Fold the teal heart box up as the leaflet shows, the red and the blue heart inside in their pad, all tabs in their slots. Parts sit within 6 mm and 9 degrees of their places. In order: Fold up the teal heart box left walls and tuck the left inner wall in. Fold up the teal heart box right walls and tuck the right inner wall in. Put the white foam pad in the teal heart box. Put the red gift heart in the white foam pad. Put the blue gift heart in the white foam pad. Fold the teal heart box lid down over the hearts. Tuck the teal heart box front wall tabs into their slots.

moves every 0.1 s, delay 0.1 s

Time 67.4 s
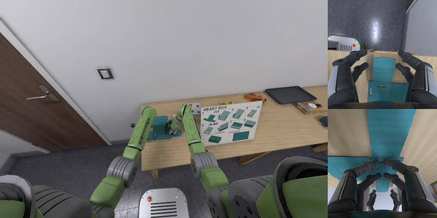C550 R505687349459591494516501401009t518486644i518511643m482512643r482488643e540631276 L456685342473596494483502599072t518544647i518456647m482456647r482544647e455626269 E497549

Rt501487504i500510503 L500498500i500499500
Rt501488503i500509502 L498490500500498499500
Rt501489503i500509502 L497482500500493497500t500498500i500503500m500503500r500497500
Rt501489503i500509502 L497483500500481493500t500492500i500509500m500509500r500492500
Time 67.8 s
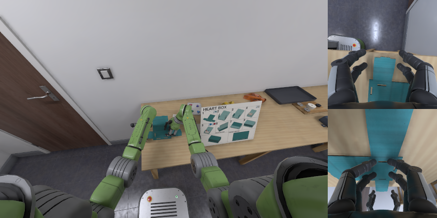C550 R505687349459591494516501401024t518480646i518519645m482523647r482477647e540631277 L456683343473596494482502598075t518545647i518455647m482455647r482546647e454625270 E497549

Rt501489503 L496488500499469488500t500488500i500512500m500512500r500488500
Ri500508503 L497493501499463486500t500488500i500512500m500512500r500488500
Rt500489502i500507502 L497495501499462486500t500488500i500512500m500512500r500488500
Rt500489502 L497496500499463485500t500487500i500512500m500512500r500488500
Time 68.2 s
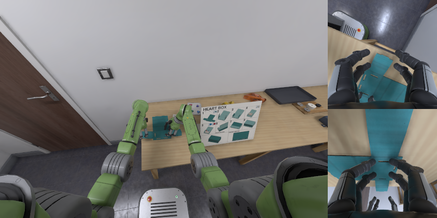C550 R505687349459591494516501401029t519478647i518523646m482523647r482477647e540631277 L455677342493599486445508583053t518534647i518465647m482465647r482535647e451618273 E497549

Rt500493501i500506502 L498497499499463485500t500487500i500512500m500512500r500488500
Rt500494501 L498498498499463486500t500487500i500512500m500512500r500488500
L498499499499463486500t500494500i500510500m500510500r500489500
Rt500495501i500506502 L498500499499462485500t500496500i500505500m500505500r500494500
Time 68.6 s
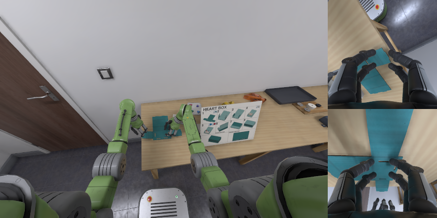C550 R505687349460591494516501401033t519475647i518523646m482523647r482477647e540631277 L454676341522597489412524541023t518518647i518479647m482479647r482521647e445615271 E497549

L498501499500464486500t500496499i500503499m500503499r500497499
Rt500496501 L499504499500472489500t500491497i500510496m500510496r500490496
L500507498500482493500t500500499i500502500m500502500r500499500
L500506499500491496500t500503501
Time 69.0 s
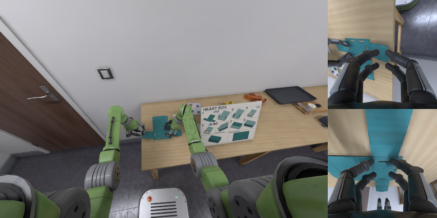C550 R505687349460591494516500401033t518475647i518523646m482523647r482477647e540631277 L454677341543590505410543493009t518511646i518487646m482486646r482513646e441617263 E497549

Rt500497502
L500500500500500500500i500498501
Rt500498501i500505503
L500501500
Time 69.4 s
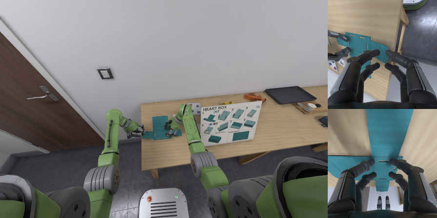C550 R505687349460591494516501401032t518476647i518524647m482523647r482477647e540631277 L454679341545589509412546486012t518514647i518487647m482487646r482514647e441618261 E497549

Rt500498500 L501510503500503501500
Ri500505502 L501519506500506501500
Rt500499500i500505502 L500521505
Rt500500501 L501518502500502501500
